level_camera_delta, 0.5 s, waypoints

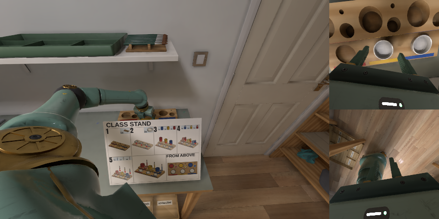R 408 485 -33, 4 100 4, 75 0 -66, 30. L -115 552 583, 7 96 26, 96 0 -27, 82. Base. Head 41 39. Camera 628, 0 63 78, 100 0 0

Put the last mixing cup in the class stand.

R500500500 L488476493499476500500 B500500500
